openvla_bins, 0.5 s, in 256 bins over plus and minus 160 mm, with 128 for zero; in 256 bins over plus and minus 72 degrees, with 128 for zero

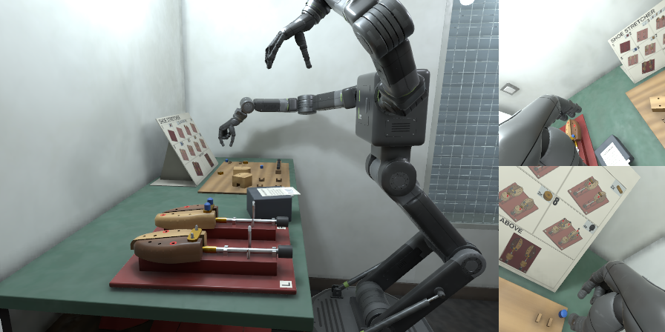R -115 -113 1677, 1 98 21, -97 -4 23, 13, tips 15 27 125, 15 67 125, 7 43 74, -10 40 66, -22 39 59. L 118 -302 973, 0 98 22, 100 0 0, 96, tips 15 12 123, 21 -106 124, 4 -106 125, -13 -107 122, -28 -104 102. Base. Camera 361, 0 -98 -22

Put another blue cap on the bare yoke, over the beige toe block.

126 148 143 128 128 128 34 128 128 128 128 128 128 128 128 128 128 128 128 128 128 128 128 128 128 128 128 128 255 128 128 128 128 128 128 128 128 128 128 128 128 128 128 128 128 128 128
